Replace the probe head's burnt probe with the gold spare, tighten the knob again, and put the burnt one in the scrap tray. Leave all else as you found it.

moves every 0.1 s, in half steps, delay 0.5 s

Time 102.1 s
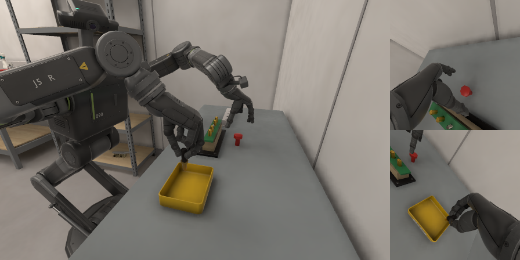C524 R495552336499600500600501509004t515536624i524556625m506555626r490543556l478542551e401526306 L543564409500600500413500450096t516512623i524396625m506395625r490460567l479461559e488506469

L497514500t500489500i500512500m500512500
L497514503500502500500t500486500i500511500m500512500
L497514503t500488500i500511500m500510500
L499514501500502500500t500497500i500505500m500505500
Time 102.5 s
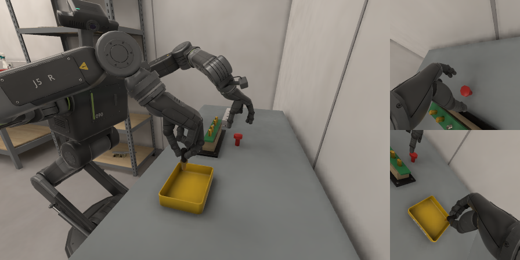C524 R495552336499600500600501509004t514536624i523556625m506555626r490543556l478542551e401526306 L543564410500600500414500450080t515501625i524406625m506405625r490460567l479461559e488506469

L499514501t500498500i500505500m500503500
L499514501499502499500t500500499i500501500m500501500
L497514503t501492499i500504499m500504499r500500498l500500499
L497516503t500498500i500501500m500501500r500500499l500500501
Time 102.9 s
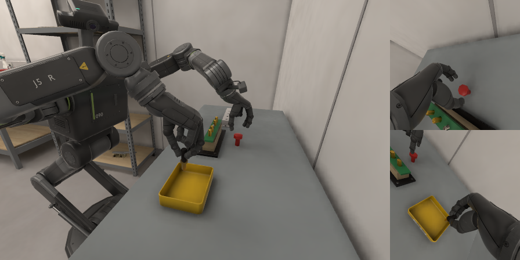C524 R495552336499600500600501509004t514536624i523556625m506555626r490543556l478542551e401526306 L543568409500600500413500451051t515486625i524420625m506421625r490460567l479461559e489508469

L497520503t500494499i500504499m500503499r500500499l500500499
L500520503t499502500i500499500m500499500r500500501l500500501
Rt501510497 L500518503
L500514503t500503501m500498501
